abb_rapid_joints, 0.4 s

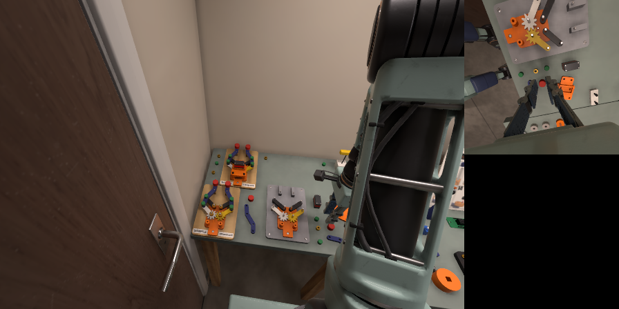R joints -3 32 -24 126 29 27 44, 393 -116 882, 0 1 -100, 100 3 0, 22. Torso joints 400. Base. Camera -1 146 1537, 68 10 -73, 14 -99 0
MoveAbsJ [-2.7,32.4,-23.5,126.3,29.2,26.7,44.0], vmax, fine, tool0;
g_MoveTo 22.4;
Set_torso [400.0];
Set_base [0.0,0.0,0.0];

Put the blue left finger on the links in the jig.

MoveAbsJ [-0.6,32.4,-27.7,129.4,35.7,25.4,48.8], vmax, fine, tool0;
g_MoveTo 26.4;
Set_base [0.0,-0.1,0.0];
